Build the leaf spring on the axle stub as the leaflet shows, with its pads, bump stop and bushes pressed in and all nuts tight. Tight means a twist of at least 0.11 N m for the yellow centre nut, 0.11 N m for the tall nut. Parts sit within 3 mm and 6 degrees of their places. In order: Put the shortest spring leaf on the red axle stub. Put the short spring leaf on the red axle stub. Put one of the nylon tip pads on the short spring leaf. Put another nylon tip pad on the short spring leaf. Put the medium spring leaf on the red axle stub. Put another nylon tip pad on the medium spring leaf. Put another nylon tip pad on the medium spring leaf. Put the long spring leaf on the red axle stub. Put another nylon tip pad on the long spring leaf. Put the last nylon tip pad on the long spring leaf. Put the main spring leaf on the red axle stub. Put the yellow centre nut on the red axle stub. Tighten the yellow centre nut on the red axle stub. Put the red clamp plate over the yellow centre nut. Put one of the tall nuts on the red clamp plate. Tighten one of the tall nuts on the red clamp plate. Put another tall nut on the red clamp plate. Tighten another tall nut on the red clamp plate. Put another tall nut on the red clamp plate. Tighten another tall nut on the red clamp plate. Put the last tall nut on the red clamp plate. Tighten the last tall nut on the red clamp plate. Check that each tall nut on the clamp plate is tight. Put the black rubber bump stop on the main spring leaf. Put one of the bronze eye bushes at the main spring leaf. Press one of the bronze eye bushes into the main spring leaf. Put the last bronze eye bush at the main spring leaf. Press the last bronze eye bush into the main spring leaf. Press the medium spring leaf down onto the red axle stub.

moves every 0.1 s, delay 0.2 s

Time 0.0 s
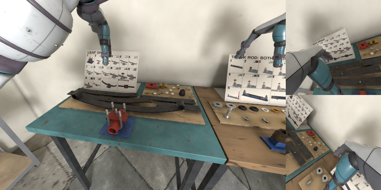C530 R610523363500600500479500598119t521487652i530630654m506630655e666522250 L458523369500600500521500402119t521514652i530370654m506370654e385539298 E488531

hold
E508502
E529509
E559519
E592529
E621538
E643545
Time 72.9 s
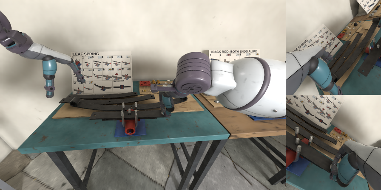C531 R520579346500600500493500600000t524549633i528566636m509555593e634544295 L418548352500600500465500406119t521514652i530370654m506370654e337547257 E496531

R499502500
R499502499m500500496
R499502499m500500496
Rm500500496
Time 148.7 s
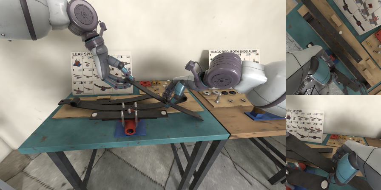C531 R524571358451587499500502600039t521526653i530585654m505586654e650546275 L481545358586552499551414495000t520455653i529434654m503436654e368480276 E496531

R492482496501500493500e489487516 L484498494500500493500
R489479495501499491500 L480500494500499491500
R483482494501499491500 L475502493500499490500m504514492
R479486493501499491500 L472504491500499491500e469528479
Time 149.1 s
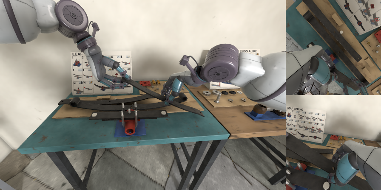C531 R522567357458591499500501600039t521526653i530585654m505586654e647544279 L476544357589545500545411494000t520455653i529434654m503436654e363484272 E496531

R476487491501499491500 L470507490500499491500
R475489490501498492500e475486527 L468510489500498492500
R473491490501498492500 L468510487500498492500
R472492490501498492500 L469510486500498492500
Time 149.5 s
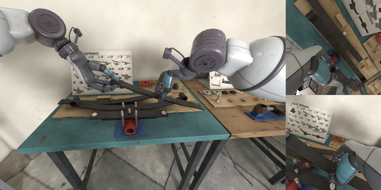C531 R513561354469595499498500600039t521526653i530585654m505586654e639538290 L465545353594533502533406494000t520455653i529434654m504436654e351494264 E496531

R471492491500499492500e468485528 L469509487500499492500
R470494492500499492500 L469510488500499492500
R470495493501498492500 L470511489500499492500
R471496493501498492500e466485523 L470513489500498492500
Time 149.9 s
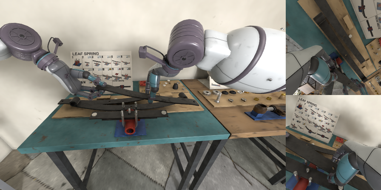C531 R502560350480598499496500600039t521526653i530585654m505586654e627533302 L452549348597522504522403495000t520455653i529434654m504436654e340505252 E496531

R471496492500499493500 L470514489500498492500e484527472
R471496492501499493500 L471516488500499493500
R472500491501498492500e464487519 L472519487500499493500
R475502492501499493500 L476519488501499493500
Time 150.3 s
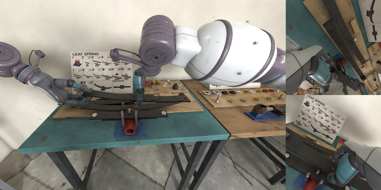C531 R490559348491600499494500600039t521526653i530585654m505586654e612528312 L440554344599511506511401495000t520455653i529434654m504436654e332516240 E496531

R483507493500500495500 L484518492500499495500
R491508496 L492514497
R499509497 L499512499500500499500
R501505499e501501499 L501508500
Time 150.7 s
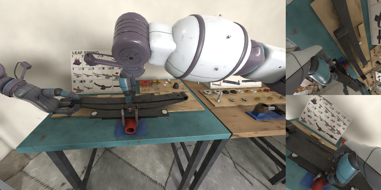C531 R482561344500600500493500600039t521526653i530585654m505586654e600523318 L431560340600502508503400494000t520455653i529434654m504436654e328525230 E496531

R500500499 Le501496502
Re502498499
R500500498
Lt500472489
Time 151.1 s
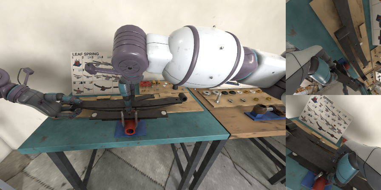C531 R481565344500600500493500600039t521526653i530585654m505586654e598525319 L431564340600502507502400494000t520455653i529434654m504436654e327525230 E496531

L501500500
hold
hold
R500497499
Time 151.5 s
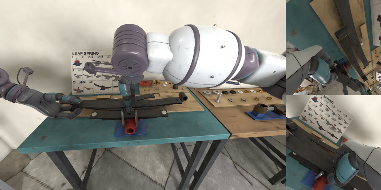C531 R481565344500600500493500600039t521526653i530585654m505586654e598525319 L431564340600502507502400494000t520455653i529434654m504436654e328526230 E496531

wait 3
R500497500501499500500 L500500499
R499498500 L499501499
R498500500501500500500 L499503499501499500500
R498502500502500500500 L499505500
R499504500 L499507500
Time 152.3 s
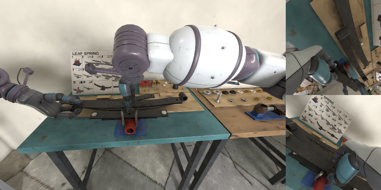C531 R481565344500600500492500600039t521526653i530585654m505586654e598525319 L431564340600502507502400494000t520455653i529434654m504436654e328526230 E496531

R500505499e501500499 L500508500
R501505499 L500508499500500500500e500503501
R501504499 L500507499
R500505499 L500507498
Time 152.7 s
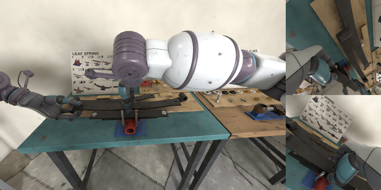C531 R481568344500600502492498600039t521526653i530585654m505586654e598527319 L430568340600502508502400493000t520455653i529434654m504436654e328527229 E496531

R500501500 L499503500
R500500499 L500503499
hold
R500498499
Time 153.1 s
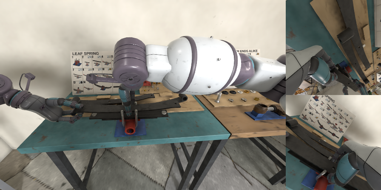C531 R481570344500600502492498600039t521526653i530585654m505586654e598529319 L430570340600502508502400492000t520455653i529434654m504436654e327528229 E496531

hold
R500497499e500495499
R500498499 L500501500
R501500499 L500503500t499472488m503515492
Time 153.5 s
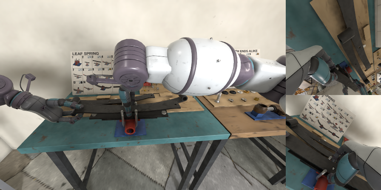C531 R481571344500600502492498600039t521526653i530585654m505586654e598529319 L430571340600502508502400492000t520455653i529434654m504436654e327528229 E496531

R500504500 L500507499e500505501
R500505500 L500507500
R500505500 L500507500m504516491
R500504500 L500506500
